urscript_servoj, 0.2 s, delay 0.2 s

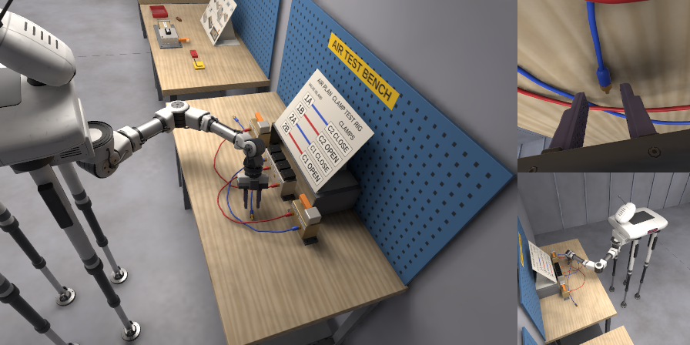R joints -33 88 86 98 -110 -74 47, 707 -244 907, -17 -46 -87, 94 -34 -1, 35. Torso joints 605. Base. Camera 298 -894 1880, 38 59 -72, 89 -44 11
servoj([-0.5809, 1.5318, 1.4945, 1.7135, -1.9161, -1.2966, 0.8219])
rq_move(173)
set_torso([0.605])
set_base([0.000, 0.000, 0.0000])

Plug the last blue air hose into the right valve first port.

servoj([-0.5580, 1.4721, 1.5330, 1.6866, -1.8718, -1.2863, 0.8875])
set_torso([0.610])
set_base([0.000, 0.000, 0.0001])
